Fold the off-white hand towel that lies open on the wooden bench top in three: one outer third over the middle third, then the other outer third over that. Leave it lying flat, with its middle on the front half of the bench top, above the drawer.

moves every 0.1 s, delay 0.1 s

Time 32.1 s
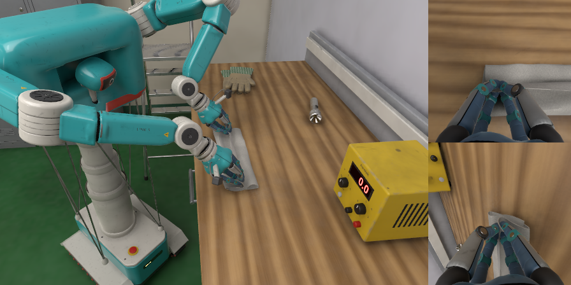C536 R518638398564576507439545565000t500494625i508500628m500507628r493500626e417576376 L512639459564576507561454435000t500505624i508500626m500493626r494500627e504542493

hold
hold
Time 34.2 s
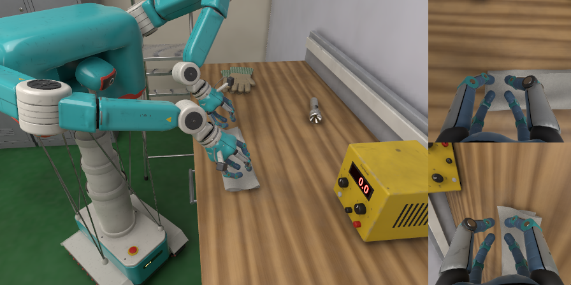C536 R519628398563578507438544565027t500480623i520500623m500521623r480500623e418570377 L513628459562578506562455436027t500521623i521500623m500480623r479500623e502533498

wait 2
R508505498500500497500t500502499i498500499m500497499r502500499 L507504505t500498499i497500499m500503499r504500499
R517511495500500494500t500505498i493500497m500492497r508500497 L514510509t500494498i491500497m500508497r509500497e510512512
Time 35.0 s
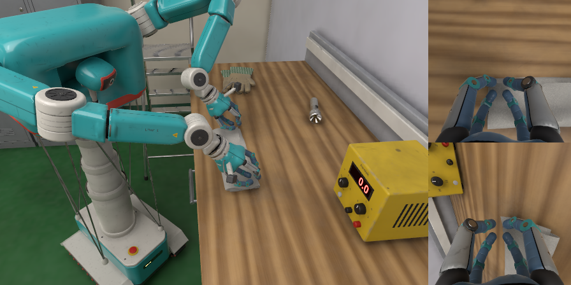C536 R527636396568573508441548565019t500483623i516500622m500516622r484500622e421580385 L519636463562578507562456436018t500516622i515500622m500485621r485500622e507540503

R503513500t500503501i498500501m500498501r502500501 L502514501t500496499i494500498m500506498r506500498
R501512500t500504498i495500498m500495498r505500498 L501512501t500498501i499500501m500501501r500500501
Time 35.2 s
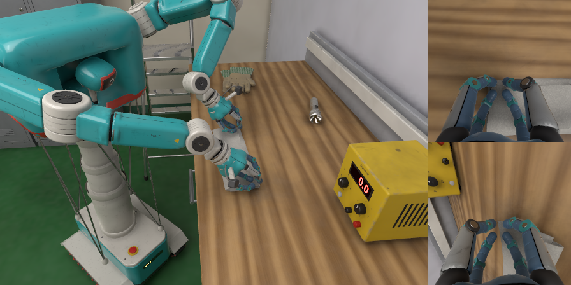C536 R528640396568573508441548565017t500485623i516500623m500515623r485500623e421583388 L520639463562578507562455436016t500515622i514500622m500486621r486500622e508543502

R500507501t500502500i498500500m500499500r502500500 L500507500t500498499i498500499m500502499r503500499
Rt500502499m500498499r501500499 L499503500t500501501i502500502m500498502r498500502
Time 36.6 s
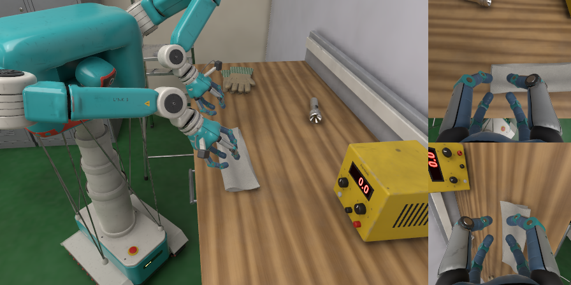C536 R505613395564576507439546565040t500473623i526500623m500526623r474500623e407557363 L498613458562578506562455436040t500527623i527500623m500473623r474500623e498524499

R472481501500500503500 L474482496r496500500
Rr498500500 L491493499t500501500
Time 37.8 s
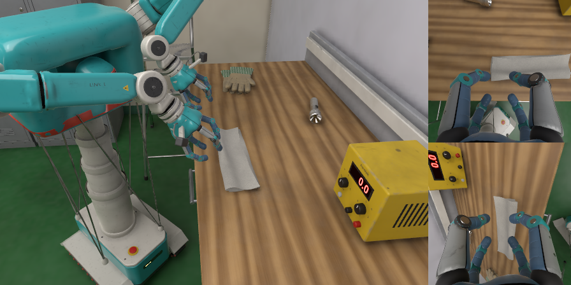C536 R498609395562578507438544565048t500469623i531500623m500531623r469500623e402553360 L492608457562578507562456435047t500531623i530500623m500470623r470500623e495521497

hold
hold
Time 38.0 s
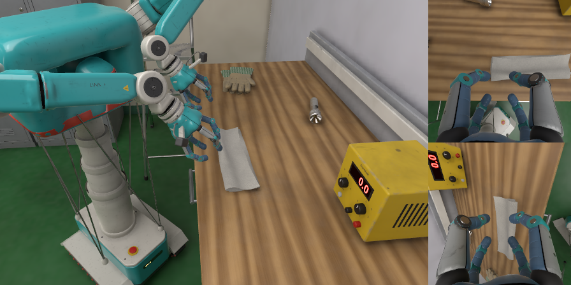C536 R498609395562578507438544565048t500469623i531500623m500531623r469500623e402553360 L492608457562578507562456435047t500531623i530500623m500470623r470500623e495521497

hold
hold
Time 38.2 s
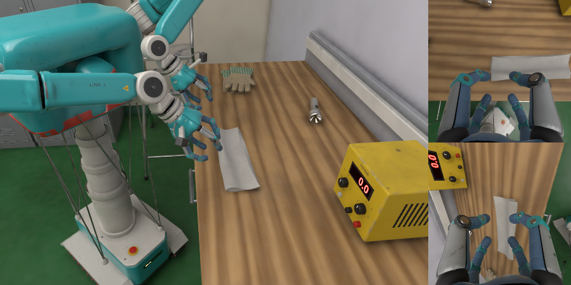C536 R498609395562578507438544565048t500469623i531500623m500531623r469500623e402553360 L492608457562578507562456435047t500531623i530500623m500470623r470500623e495521497

done
